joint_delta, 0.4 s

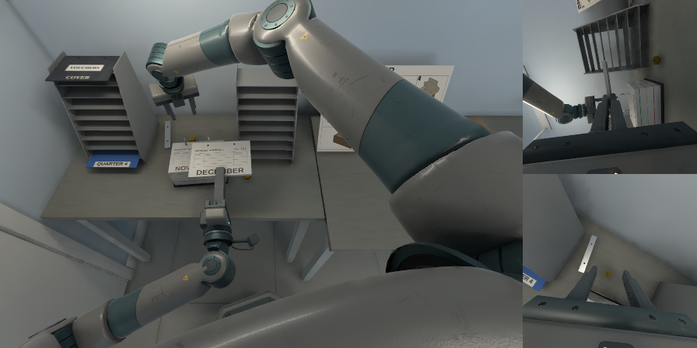R joints 91 -2 -120 54 -91 53 -122, 817 34 142, 37 2 -93, 6 -100 0, 61. L joints 20 21 -80 118 -63 -70 -10, 518 -33 157, 97 -25 0, 0 0 -100, 6. Torso joints 742. Base. Camera 123 -21 715, 53 -18 -83, -31 -95 0

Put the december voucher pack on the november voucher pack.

R500500500499500500500500 L523555525460513544579494 B500500500
